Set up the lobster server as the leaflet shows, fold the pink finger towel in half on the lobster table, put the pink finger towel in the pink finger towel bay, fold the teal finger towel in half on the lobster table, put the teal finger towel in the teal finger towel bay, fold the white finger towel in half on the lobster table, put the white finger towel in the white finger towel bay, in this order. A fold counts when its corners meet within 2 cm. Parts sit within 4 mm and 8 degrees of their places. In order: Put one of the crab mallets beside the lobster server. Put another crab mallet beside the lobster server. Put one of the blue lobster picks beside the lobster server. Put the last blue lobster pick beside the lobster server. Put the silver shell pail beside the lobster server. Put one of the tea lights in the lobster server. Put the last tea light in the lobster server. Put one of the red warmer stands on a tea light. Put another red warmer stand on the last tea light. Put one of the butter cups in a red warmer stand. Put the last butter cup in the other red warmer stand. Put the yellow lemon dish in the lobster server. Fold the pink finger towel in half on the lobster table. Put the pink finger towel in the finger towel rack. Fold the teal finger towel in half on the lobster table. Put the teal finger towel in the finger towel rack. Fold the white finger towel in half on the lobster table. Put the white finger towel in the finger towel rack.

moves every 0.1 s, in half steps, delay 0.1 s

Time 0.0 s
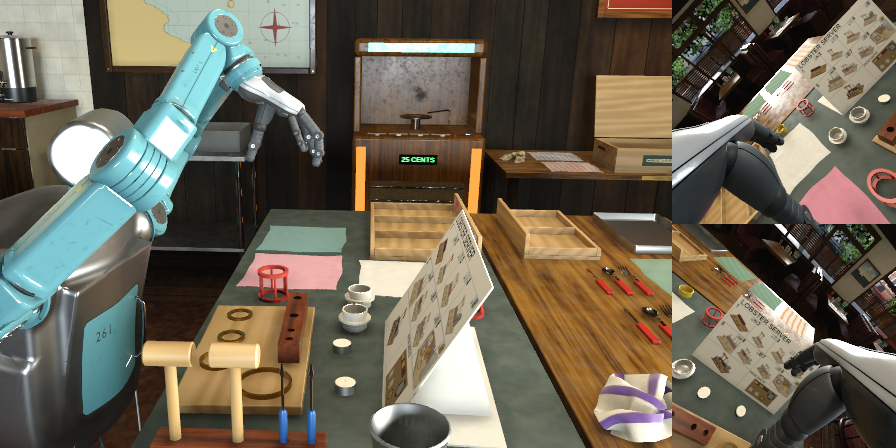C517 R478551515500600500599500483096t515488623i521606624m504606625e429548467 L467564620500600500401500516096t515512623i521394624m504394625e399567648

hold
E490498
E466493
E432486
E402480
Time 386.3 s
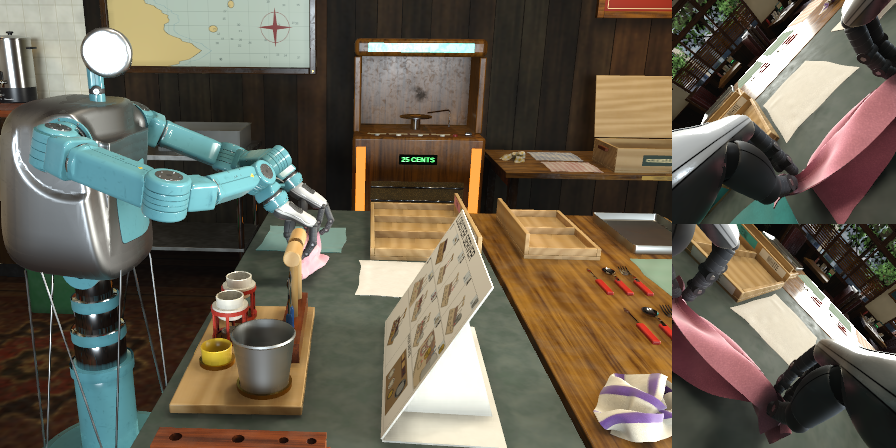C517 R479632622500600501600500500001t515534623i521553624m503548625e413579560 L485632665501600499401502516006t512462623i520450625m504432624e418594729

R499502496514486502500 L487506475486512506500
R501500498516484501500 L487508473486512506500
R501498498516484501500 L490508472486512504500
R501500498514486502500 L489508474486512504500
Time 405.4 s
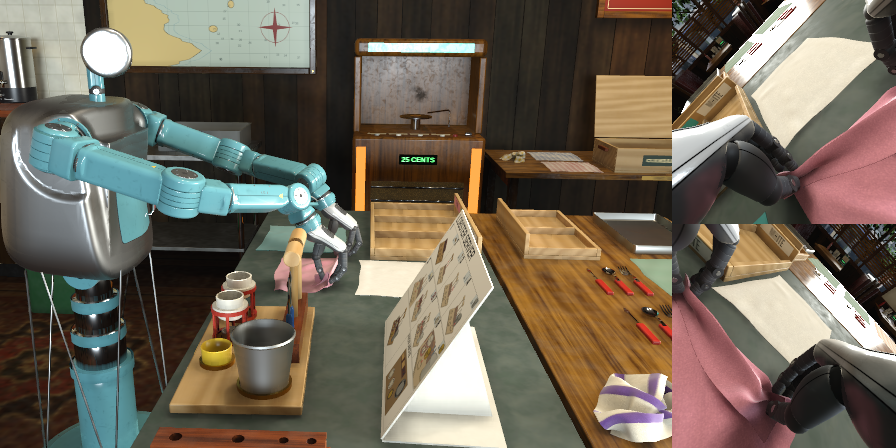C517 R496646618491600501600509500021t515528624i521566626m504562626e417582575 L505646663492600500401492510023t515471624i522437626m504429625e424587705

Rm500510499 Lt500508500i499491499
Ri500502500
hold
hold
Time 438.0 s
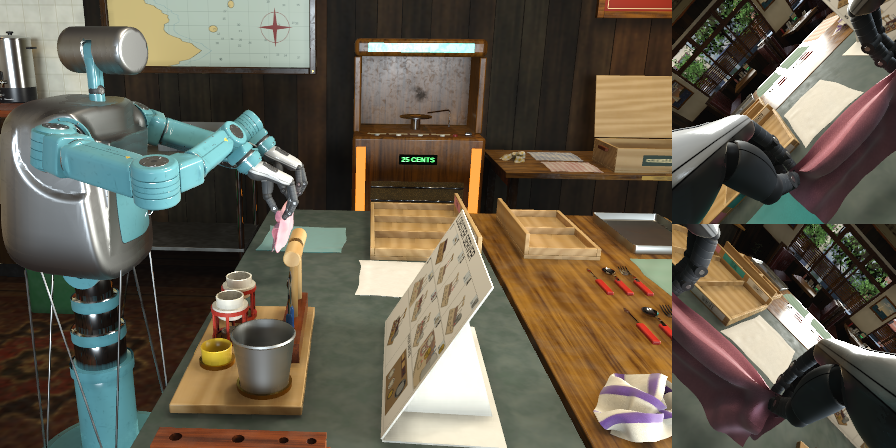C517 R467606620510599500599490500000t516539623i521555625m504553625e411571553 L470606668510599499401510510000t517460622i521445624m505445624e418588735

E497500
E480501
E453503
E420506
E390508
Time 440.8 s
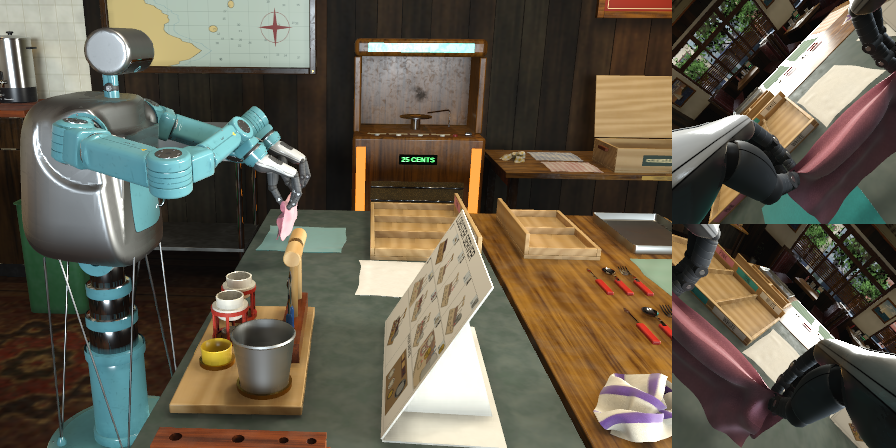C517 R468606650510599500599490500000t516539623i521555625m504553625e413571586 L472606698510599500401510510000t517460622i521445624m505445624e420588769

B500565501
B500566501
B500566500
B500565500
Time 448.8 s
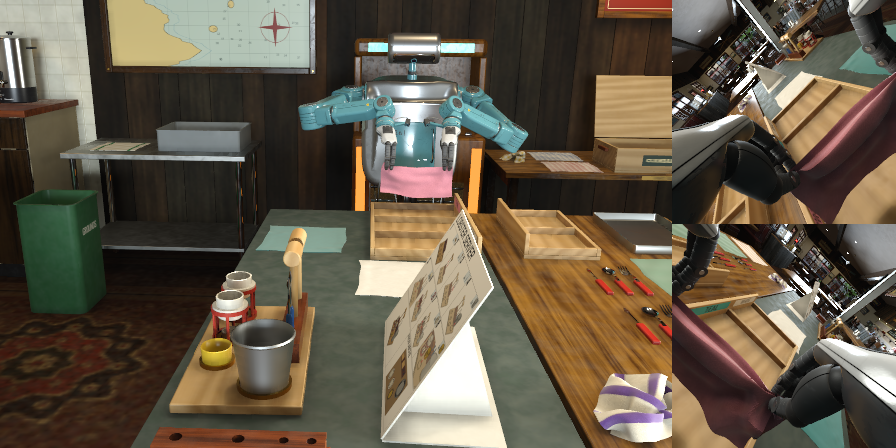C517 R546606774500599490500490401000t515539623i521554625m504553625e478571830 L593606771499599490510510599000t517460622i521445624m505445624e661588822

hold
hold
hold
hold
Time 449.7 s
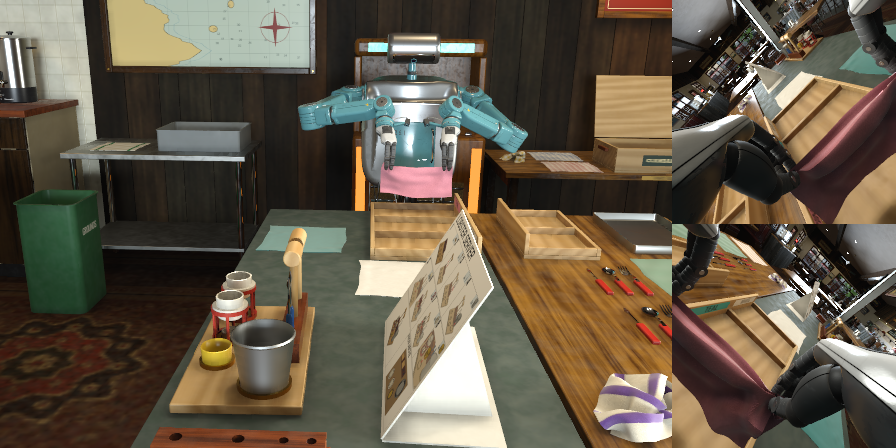C517 R546606774500599490500490401000t515539623i521554625m504553625e478571830 L594606770499599490510510599000t517460622i521445624m505445624e661588822

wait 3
R500504504 L500504504
R499508510 L500506508
R497512514502500500500 L501512514502500500500
R497514518 L501514518
R497516520502500500500 L501514520502500500500
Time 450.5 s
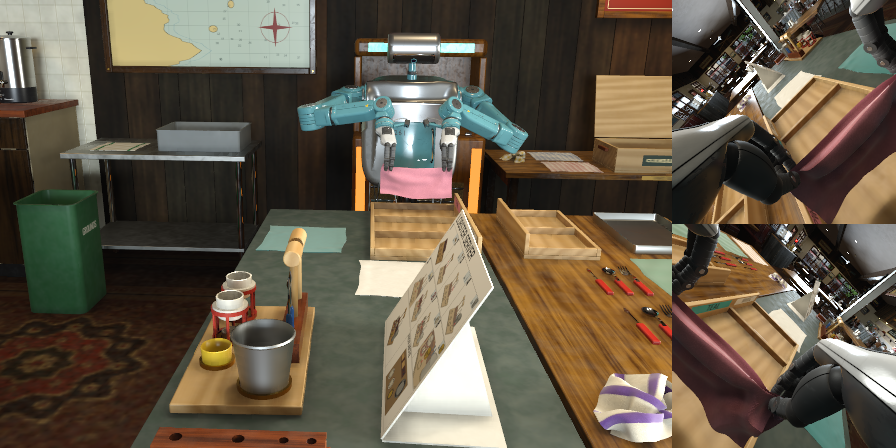C517 R546608776500600491500491400000t515539623i521554625m504553625e477573830 L594608773499600491510509599000t517460622i521445624m505445624e662590823

R497518520502500500500 L501514520
R497518520502500500500 L501516520502500500500
R497518520502500500500 L501516520
R497516518502500500500 L501514518502500500500
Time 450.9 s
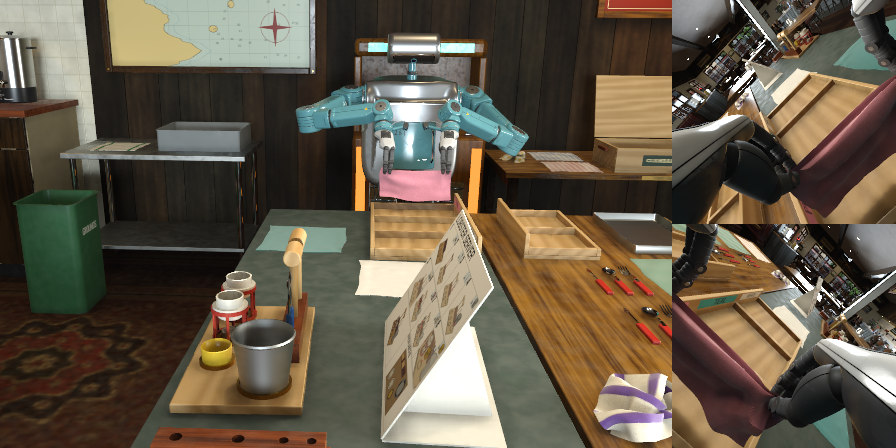C517 R546612780500600492500492400000t515539623i521554625m504553625e475575832 L594611777499600492510508599000t517460622i521445624m505445624e663592825

R499512514 L501512514
R499510510502500500500 L501508510
R498506508 L500504508502500500500
R498504504 L500502504
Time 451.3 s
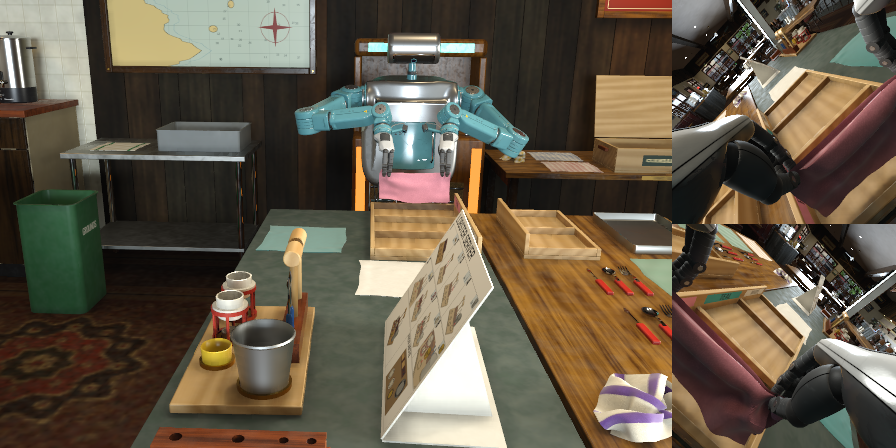C517 R545614783501600493500493400000t515539623i521554625m504553625e475576833 L594613780499600492510508599000t517460622i521445624m505445624e663593826

hold
hold
hold
hold
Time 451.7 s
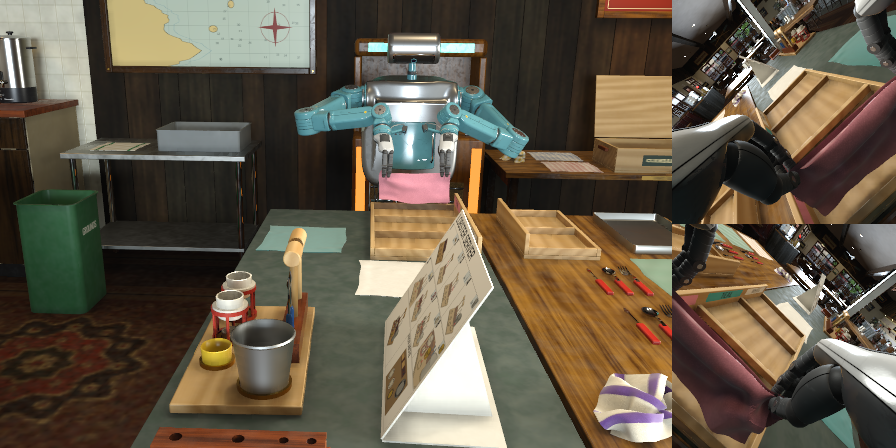C517 R545615783501600493500493400000t515539623i521554625m504553625e475576833 L594613780499600493510507599000t517460622i521445624m505445624e663593826

hold
hold
R500504500 L500506500
R500512500 L500514500
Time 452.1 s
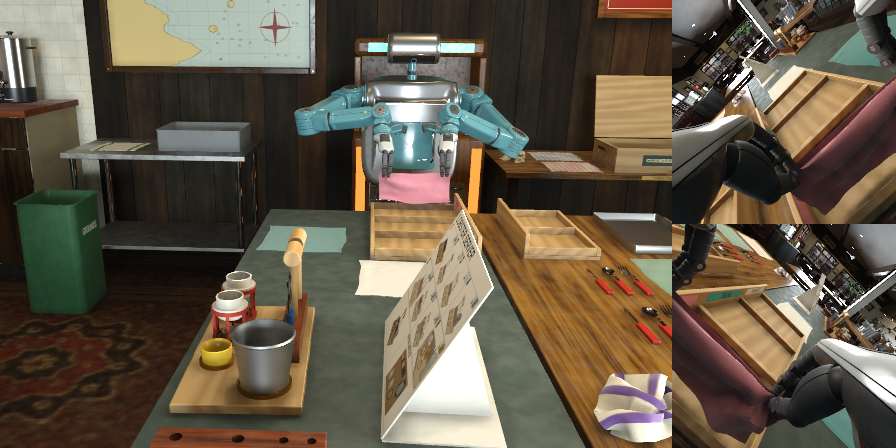C517 R545615783501600493500493400000t515539623i521554625m504553625e475576833 L594613780499600493510507599000t517460622i521445624m505445624e663594826

R500522500 L500522500
R502528500 L500528502
R502530500 L500530502
R500530500 L500530500
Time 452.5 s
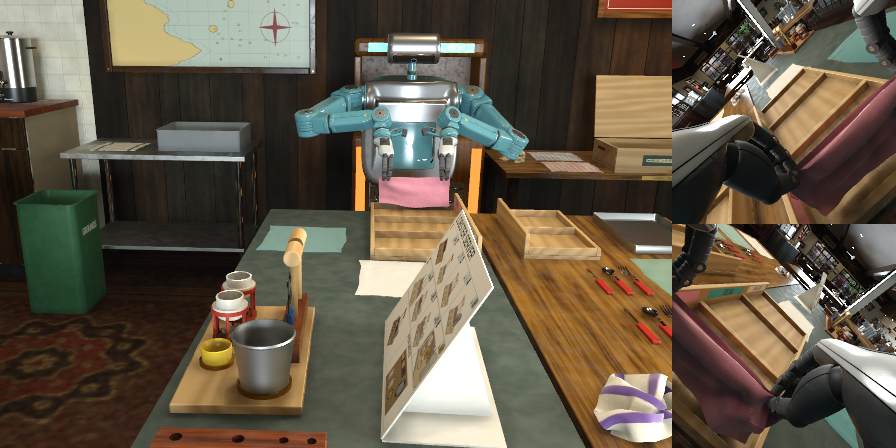C517 R545619783500600493500493400000t515539623i521554625m504553625e475579833 L594618781499600493510507599000t517460622i521445624m505445624e664596827

R500530500 L500530500
R500530498e500506502 L500530498
R500528494502500500500e502504500 L500528494502500498500
R499526490504500500500 L501528490
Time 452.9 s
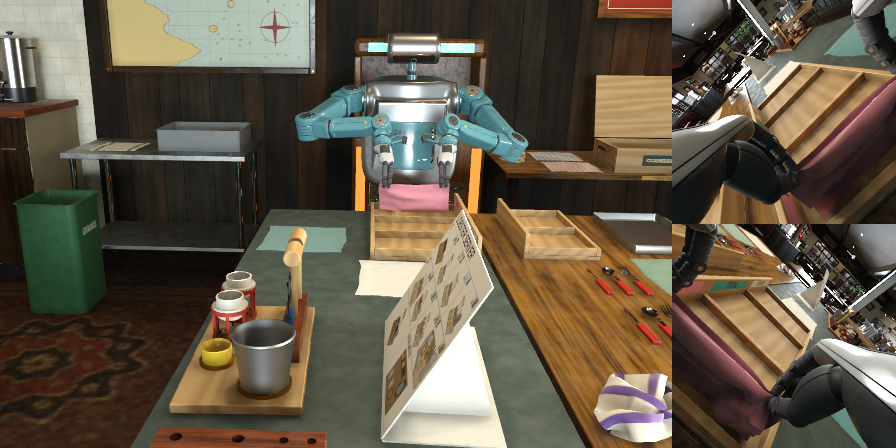C517 R545626783500600493500493400000t515539623i521554625m504553625e475581834 L594625780500600493510507599000t517460622i521445624m505445624e664599829

R499526486 L499526484504500500500
R499524482504500500500 L499524482506498500500
R499520478506500502500 L499520478506500500500
R499516476506500500500 L499518476506500500500
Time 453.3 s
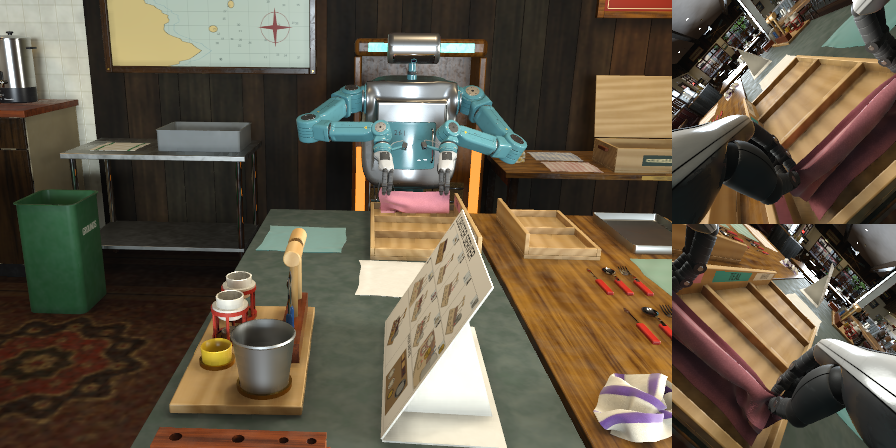C517 R545631780500600497500497400000t515539623i521554625m504553625e477583833 L594630777500600497510503599000t517460622i521445624m505445624e663600829

R499514474506500500500 L501516474506500500500e494492492
R497514474506500500500 L499514474504500500500
R499514474506500500500 L499514474504500500500
R499514474506500500500 L499518474506500500500
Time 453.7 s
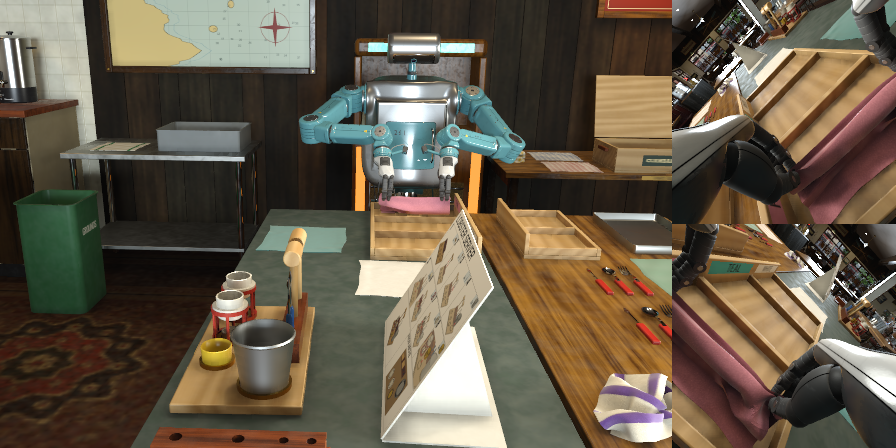C517 R545634775500600502500502400000t515539623i521554625m504553625e479584832 L593634772501600501510499599000t517460622i521445624m505445624e660599827

R499516474504500500500 L499518474506500500500
R499516474504500500500 L499518474504500500500
R499516476504500500500 L499518476504500500500
R499518476504500500500 L501518476504500500500
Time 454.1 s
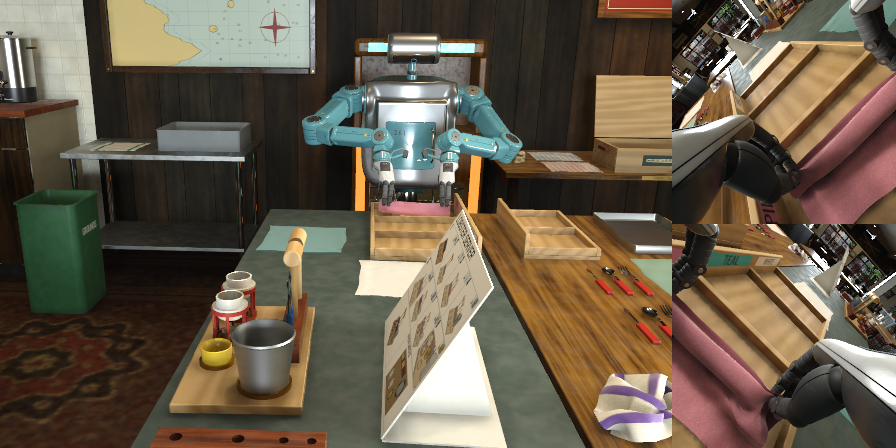C517 R545638769500600506500506400000t515539623i521554625m504553625e483584830 L593638766501600505510495599000t517460622i521445624m505445624e657599826

R499518478504500500500 L499518478504500500500
R497518478504500500500 L499518478504500500500
R499516482504500500500 L499518482
R499514484 L501516484502500500500
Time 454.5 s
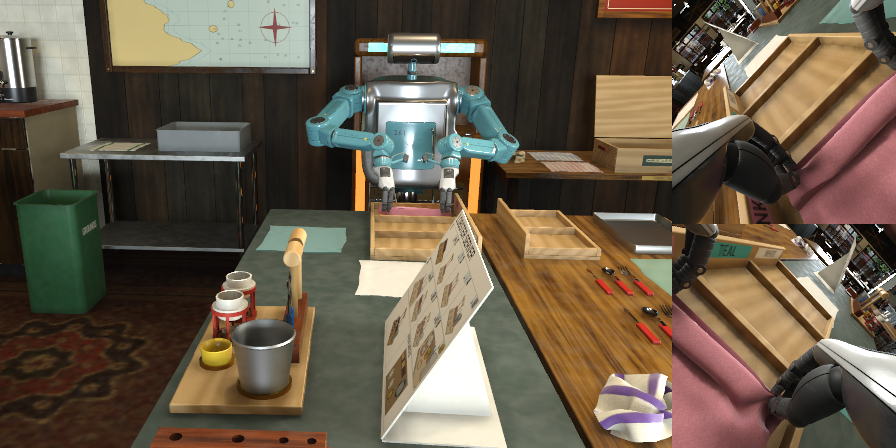C517 R545641765501600509500509400000t515539623i521554625m504553625e486585829 L593641762501600509510491599000t517460622i521445624m505445624e654598825

R499510488502500500500 L501512488
R500508492 L500508492502500500500
hold
hold
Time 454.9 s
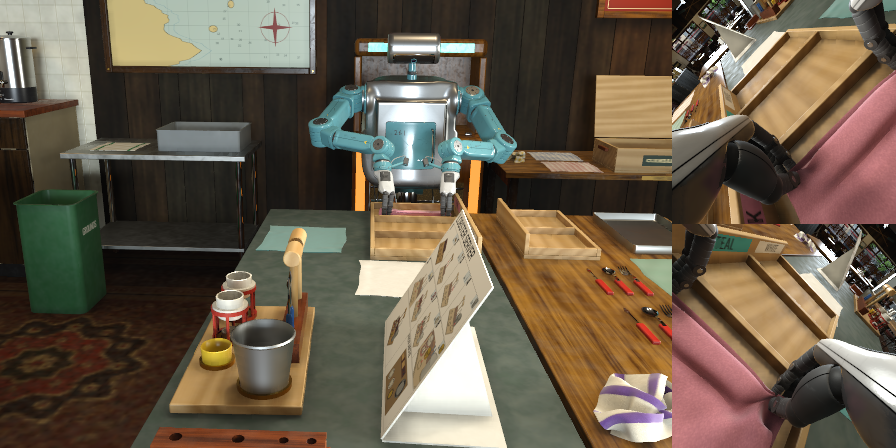C517 R545644762501599511500511401000t515539623i521554625m504553625e488586829 L593644759501599510510490599000t517460622i521445624m505445624e652598824

L500500500
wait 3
Rt501511496
R500500502t501506498i500496498m500500499 L500500502t499497499i500502499m500499500
R498500504t500495500i500506500m500508500 L500500504t498506501i500494501m499493501
R498500504t500488501i500513500m500514500 Lt498513502i500489501m499489501
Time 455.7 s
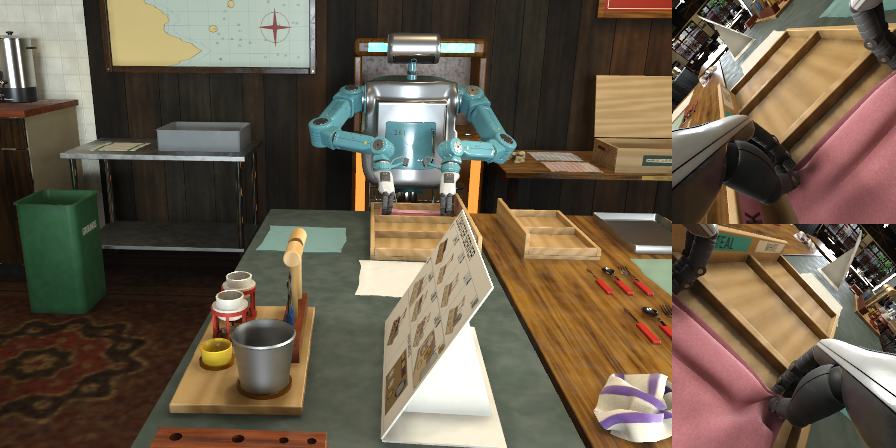C517 R544644763501599510500510401000t515539623i521554625m504554625e487586829 L593644760501599510510490599002t517460622i521444624m505444625e652599825

R500500502t500487501i500513500m500513500 L500500502t498513502i500489501m500490501
Lm500494500
R502498500m500502500 L500498500
R502494498i500500501m500502501 L500494500m500497500
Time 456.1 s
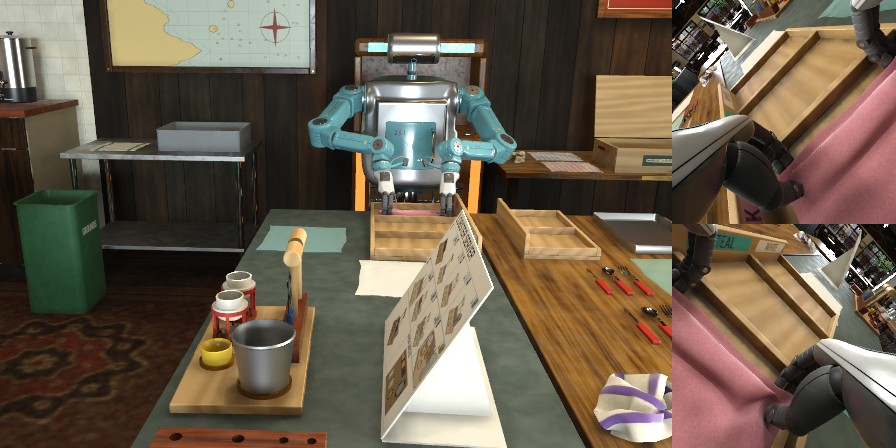C517 R544643763501599510500510401025t515527624i521567625m504566625e487586829 L593644760501599510510490599024t515473624i521433625m504434625e653599825

R500486498 L500486498
R500480500 L502480500
R500474502e494480496 L500474500
R500470500 L500470500m500501500
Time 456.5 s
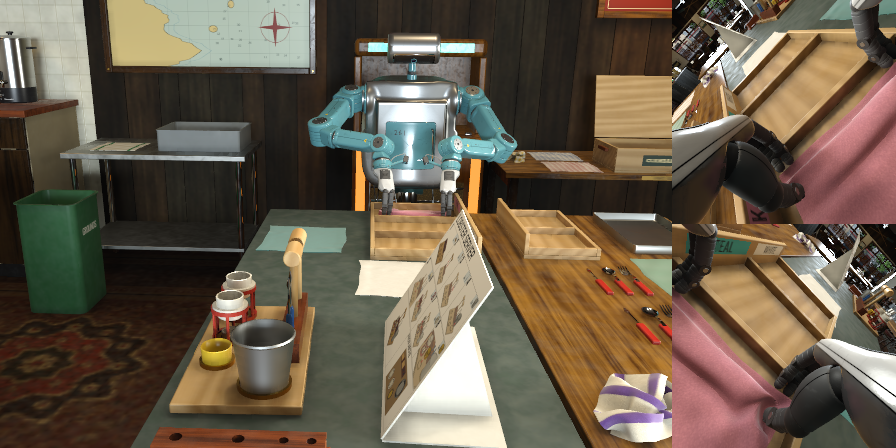C517 R544640763501599510500510401026t515526624i521567626m504568625e486584828 L593641760501599510510490599027t515474624i521433625m504432625e653597824

R500468500 L500466500
R500468500 L500468500
R500472500 L500472500
R500480500 L500478500
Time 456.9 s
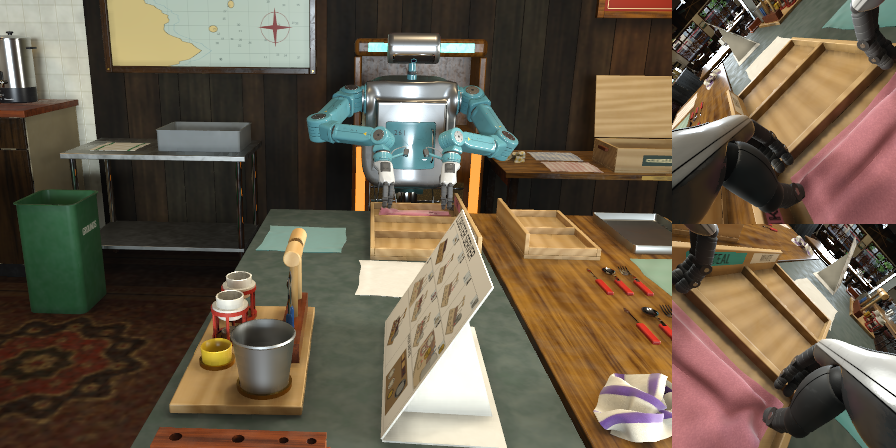C517 R544633763501599510500510401026t515526624i521567626m504568626e486580828 L593634760501599510510490599026t515474624i521433625m504433625e653595823

R500488500 L500486500
R500492498 L500494500
hold
hold
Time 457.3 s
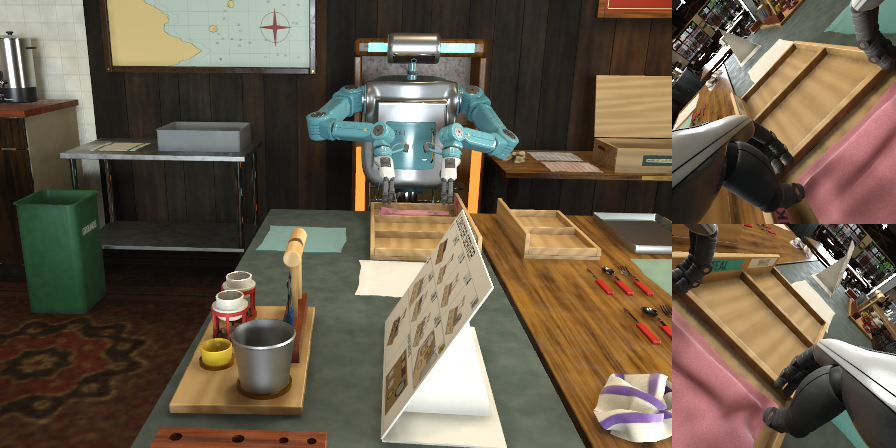C517 R544631763501599510500510401026t515526624i521567626m504568626e486580827 L593631760501599510510490599026t515474624i521433625m504433625e653594822

hold
R498510508 L500508508
R497520514 L501518518
R495534522 L502532530e517514513
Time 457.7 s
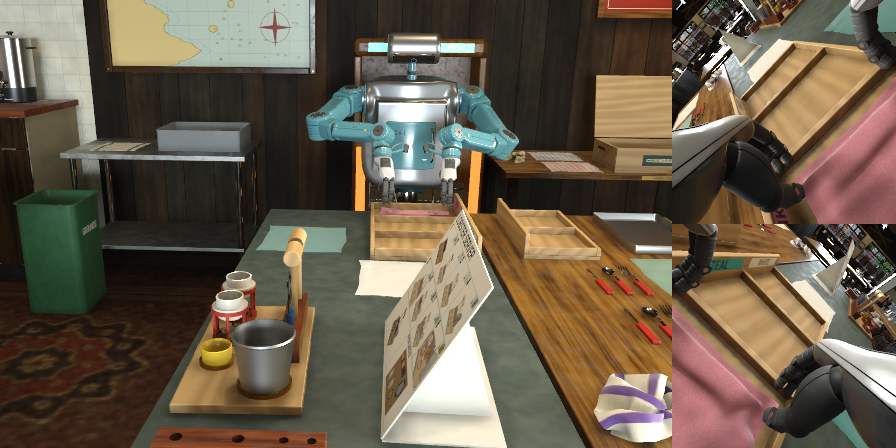C517 R544633764501599510500510401026t515526624i521567626m504568626e485581828 L593633762501599510510490599026t515474624i521433625m504433625e654595823

R497540526 L502538534
R497542524 L502542532
R497538518 L501540524
R499532512 L501532516
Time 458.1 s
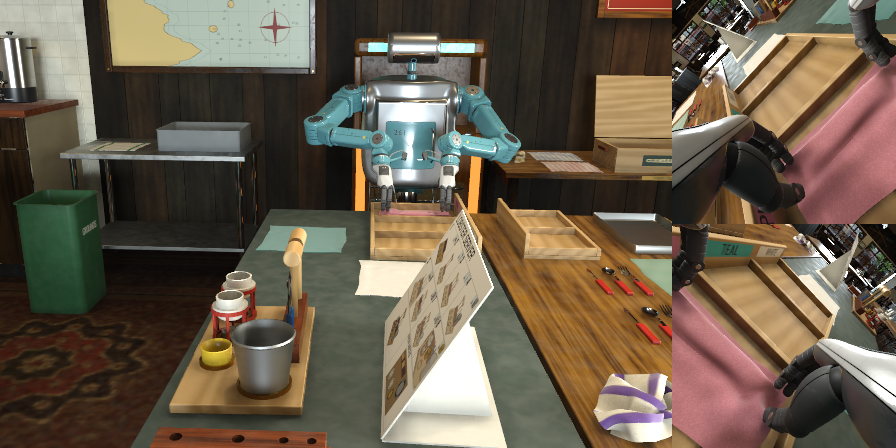C517 R543641769501599510500510401026t515526624i521567626m504568626e483585831 L593641768501599510510490599026t515474624i521433625m504433625e657599827

R500524508 L500522508
R502512504 L500512504
hold
hold
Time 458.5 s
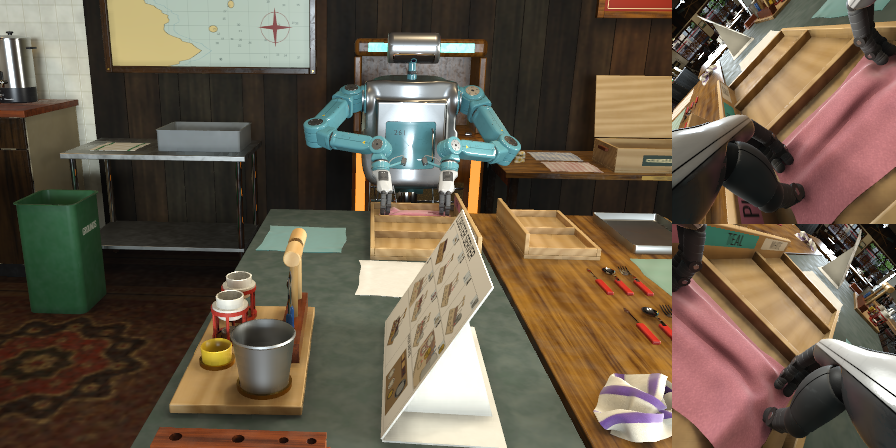C517 R544644770501599510500510401026t515526624i521567626m504568626e483587831 L593644769501599510510490599026t515474624i521433625m504433625e657601828

hold
L500502500
R500502500m500499500 L500504500
R500504502 L500506500
R500506502
L500506502
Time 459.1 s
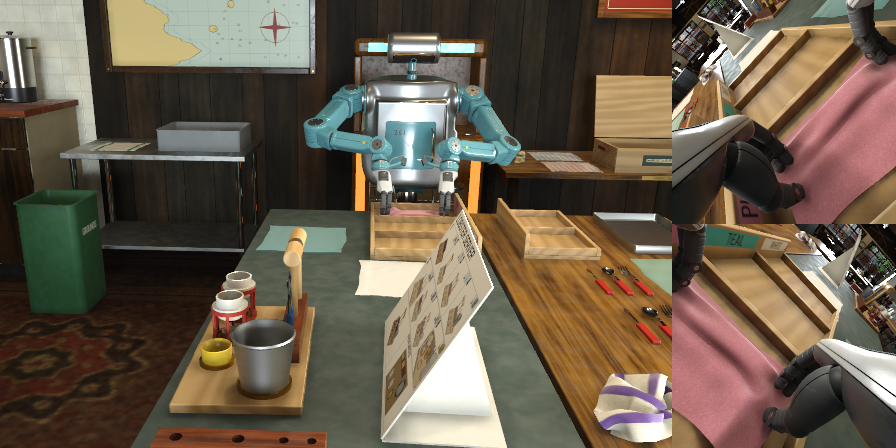C517 R544645770501599510500510401026t515526624i521567626m504567625e483587832 L593645769501599510510490599026t515474624i521433625m504433625e657601828

Ri500501499
R500506500 Lm500499501
Rm500501500
R500506500 L500506500
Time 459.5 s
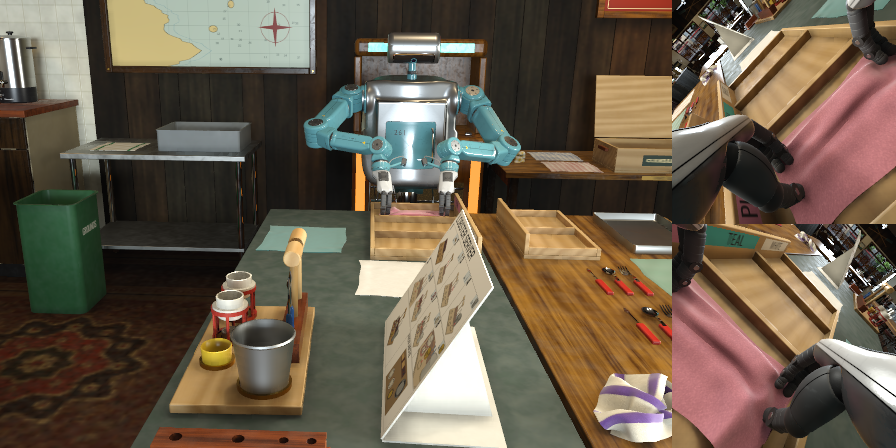C517 R544645770501600510500510400026t515526624i521567625m504566625e483587831 L593645769501600510510490599026t515474624i521433625m504433625e658601828

R500506496t500503500m500499500 L500506498i500499501
R497506490t500508499i500497500m500497500 L500506496
R497506486t501513497i500494499m500496499 L500506494m500498501
R497504484i500495499 L500506492
R499504484t500504499i500498500m500499500 L500506492i500496501m500497501
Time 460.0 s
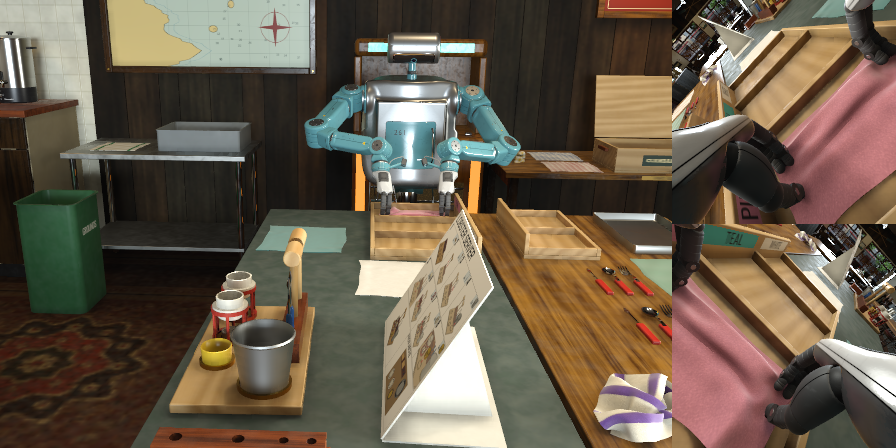C517 R544645768501599510500510401011t516535622i521561624m504562623e484587831 L593645769501600510510490599025t515474624i521435625m504434625e657601828

R499504482t499498501i500502501m500501501 L500506492
R499504484t499495502 L502506492
R499506486 L502506492i500495500m500496501
R497506488t500497501i500504502m500501502 L502506494
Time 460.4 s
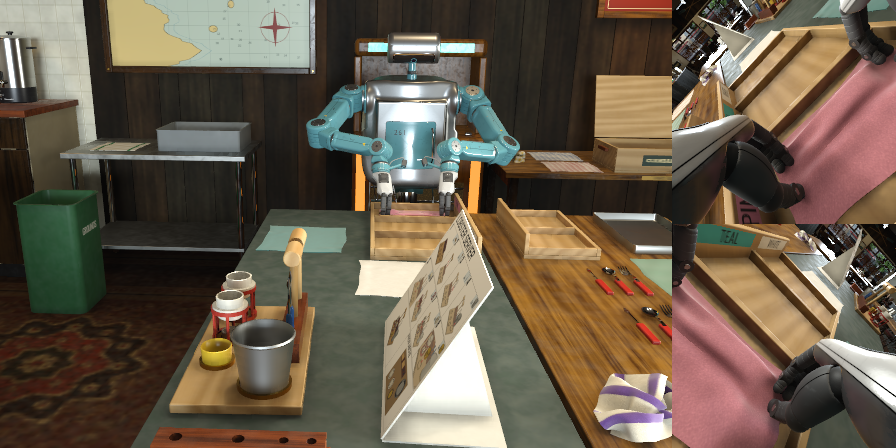C517 R543645765501599510500510401010t515535623i521559623m504561623e486587830 L593645767501600510510490599025t515474625i521435625m504434625e656601827

R498506492t500498501 L500504494i500495500
L500504496i500496501
Ri500503501m500501501
hold
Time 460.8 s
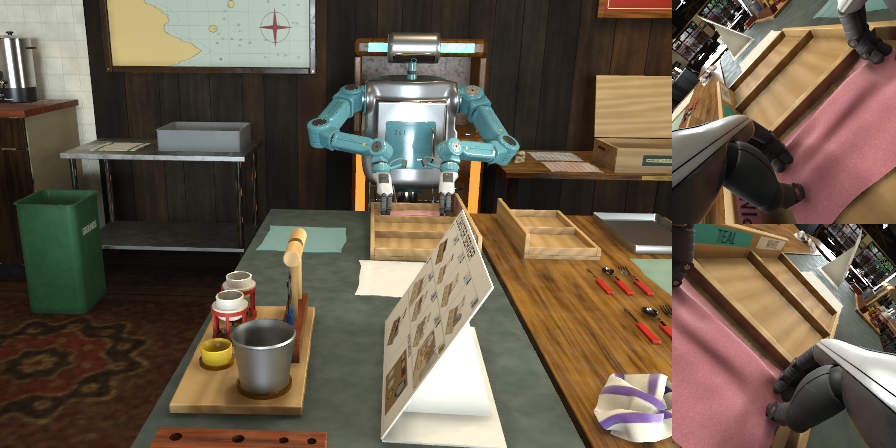C517 R543645764501600510500510400011t515532624i521559624m504559624e486587830 L593645766501600510510490599027t515474624i521432626m504432625e656601827

hold
R498506498 L502506498i500498501
R498506496500500500500
R500506494 L502504496
R500504492498500500500 L502504494i501498500m499498501
R498504492 L502506492
R498506492498500500500 Lm499499501
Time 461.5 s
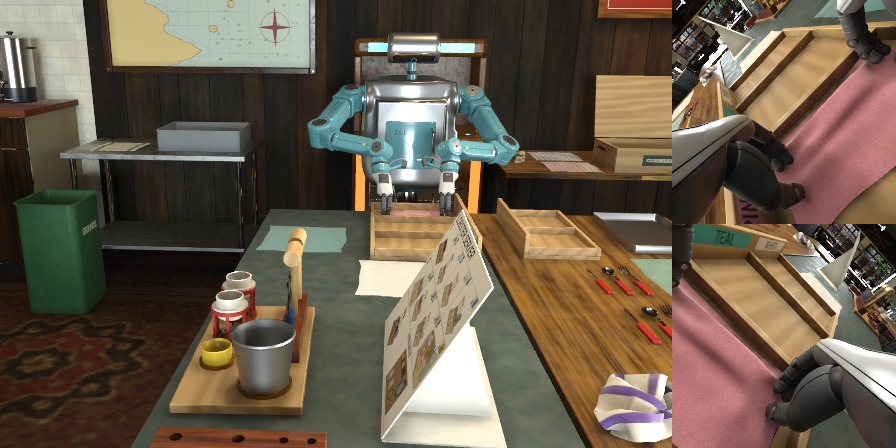C517 R543645763501600509500509400011t515532624i520559624m504558624e486587830 L593645766501600510510490599027t515474624i521432625m504432625e656600827

R498504492 L500504494i500499500
R497504490498500502500 L500504494
R497504488 L500504494m500498501
hold
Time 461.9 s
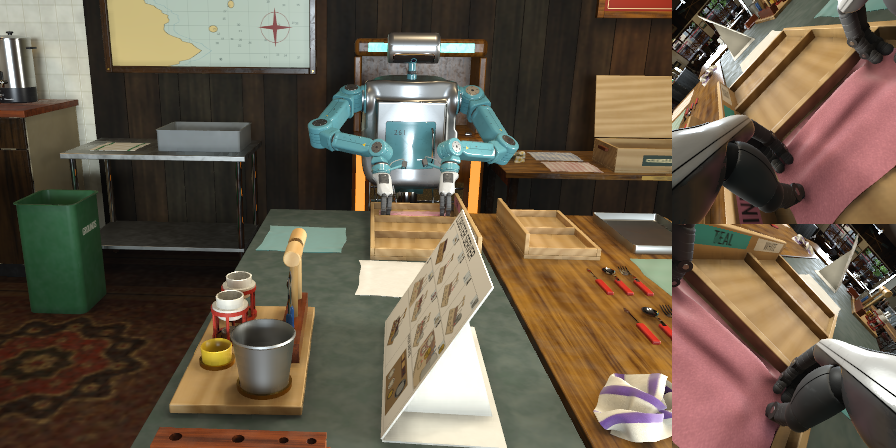C517 R543645762500600507500507400009t515532624i520559624m504555623e487587830 L593645765501600510510490599027t515474624i521432625m503433625e655600827

R497504490 L500506496m501498501
hold
Rm500506503
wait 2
Rt500501500i501502501 Li500500501
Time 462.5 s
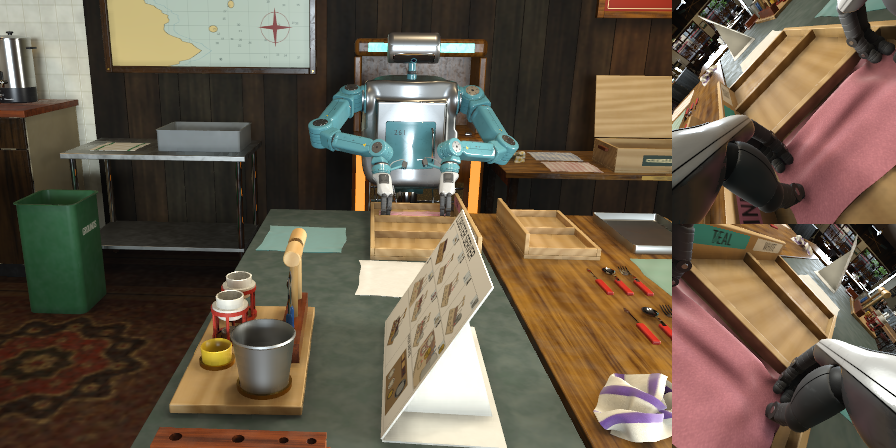C517 R543645761500600507500507400008t515532624i521559624m505553623e487587829 L593645765501600510510490599026t515474624i521433626m504433625e655600826

Lm500497501
R498502496 L500504498
R498496500t500501500m500506502 L500498500
R498486508i500502501 L500488502
R497474520 L501478510
R494466532502500498500t500495500i500505501m500508501 L501468518i500500499m500501500
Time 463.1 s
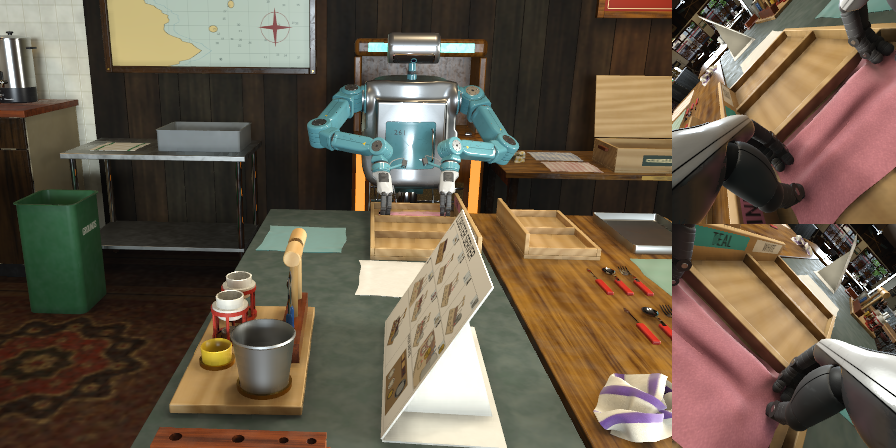C517 R543643763500600507500507400011t515533624i521561625m505558625e485586830 L593642765501599510510490599028t515474624i521432626m504430626e656600826

R490462539504500498500t500493500i500506500m500509500 L501466522m500502499
R490464541 L499466524
R492470536504500500500 L499470522
R494474530504502500500 L501476518
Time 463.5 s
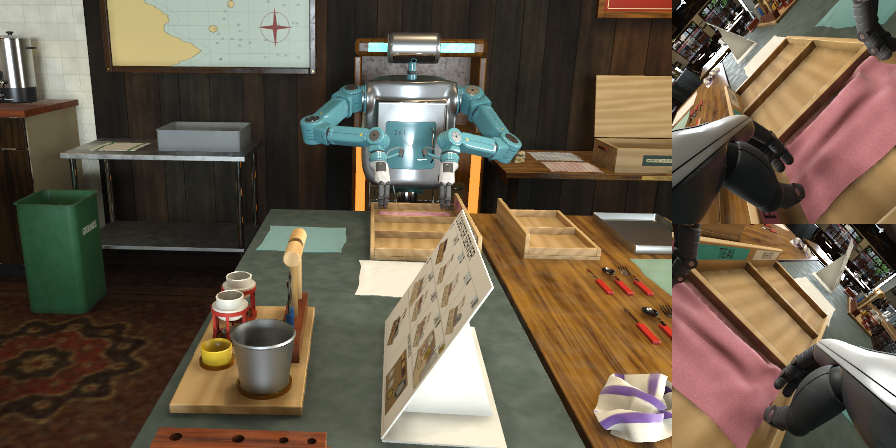C517 R541635772501600509500509400025t515527624i521567625m505567625e479584832 L593635770501600510510490599027t515474624i521433625m504432625e658598826

R495480522 L501482514
R497488516 L501488510502500500500
R498494508502500500500 L500494504
hold
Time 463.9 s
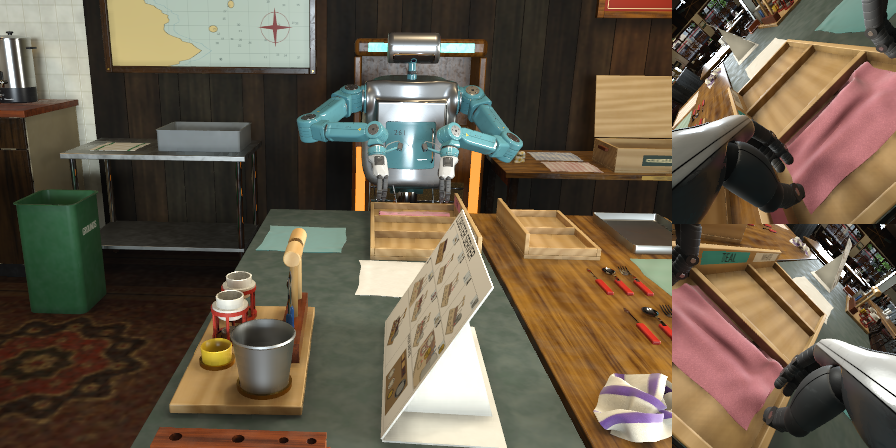C517 R540632776501599510500510401025t515526624i521567625m505567625e477582833 L593632773501599511510489599027t515474624i521433625m504432625e659598826

R500500500
hold
hold
R500504502496500500500 L502504502496500500500
R500510502492500500500 L504508504492500500500
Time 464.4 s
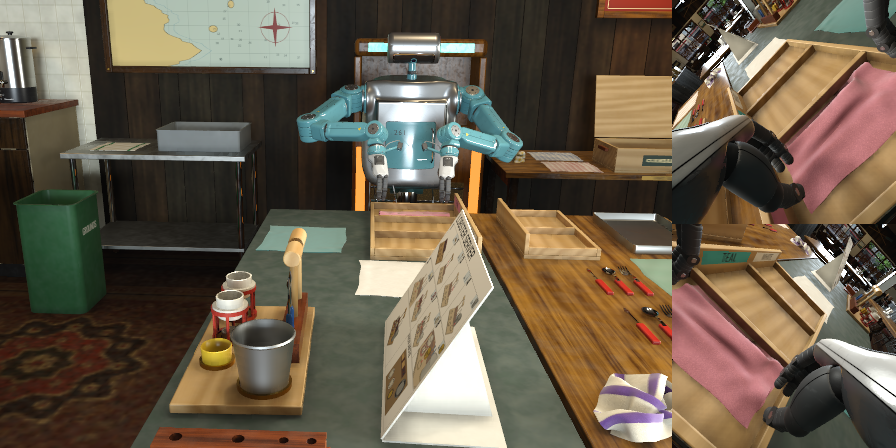C517 R540632776501600509499509400025t515526624i521567625m505567625e476583834 L593633772501600510510490599027t515474624i521433625m504432625e659598826

R500516506486498501500 L508516506486500501500
R500522506482498501500 L510520507482500501500
R500526508480500501500 L512524507480500501500
R500526508480500501500e489518515 L512524507478500503500
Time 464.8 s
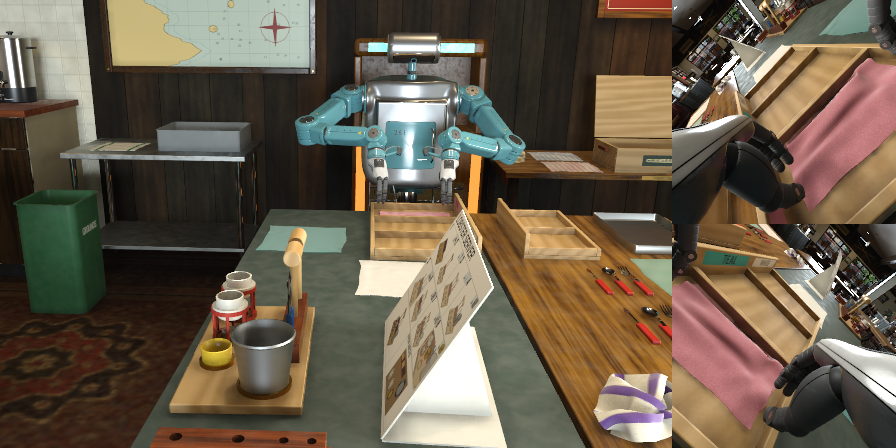C517 R540636776500600497500497400025t515526624i521567625m505567625e474586836 L595636773501600498510502599027t515474624i521432625m504432625e663601830

R500530506484500501500e493516512 L510528507482500503500
R500532504488500499500 L506530506488500501500
R500528502 L502528502
R500522502498500500500 L502524502498500500500
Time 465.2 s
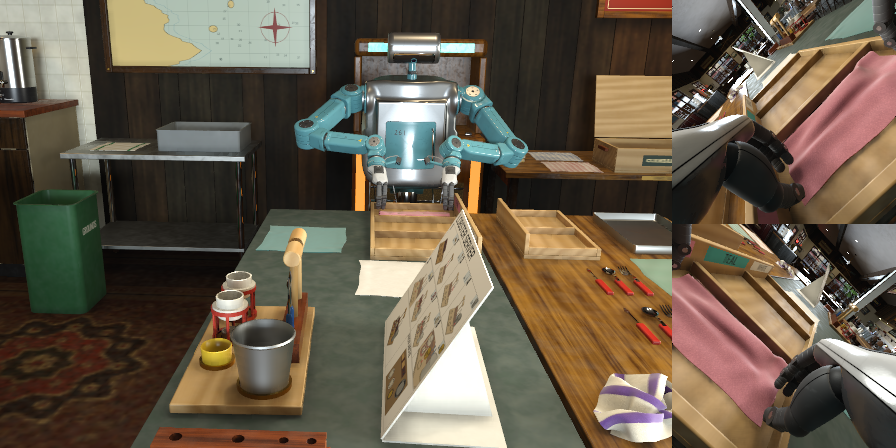C517 R540643777501599488500488401025t515526624i521567625m505567625e473590839 L597642774500599488510512599027t515474624i521432625m504432625e666605835

R500512500
L500504500
hold
hold
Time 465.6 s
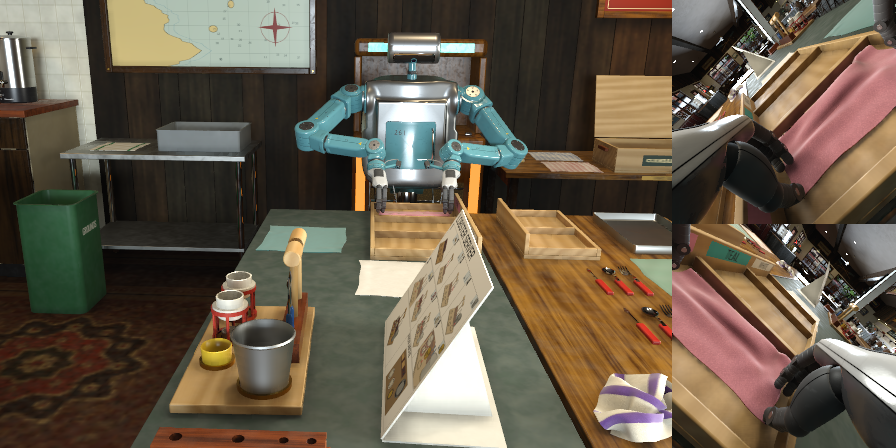C517 R540644777500599488500488401025t515526624i521567625m505567625e474591839 L597644774499599488510512599027t515474624i521432625m504432625e667606836

hold
R500502500
R500504500 L500504500
R500506500 L500506500
R500506500 L500508500
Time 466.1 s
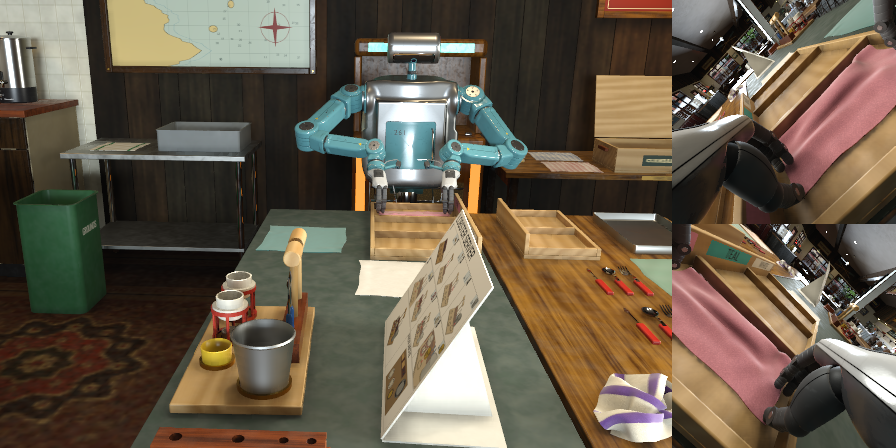C517 R540645777500599488500488401025t515526624i521567625m505567625e474591839 L597645774499599488510512599027t515474624i521432625m504432625e666606836

R500508500 L500506500
L500508500
hold
R500506498 Lt501500500
L502506498
R500504494 L502504496
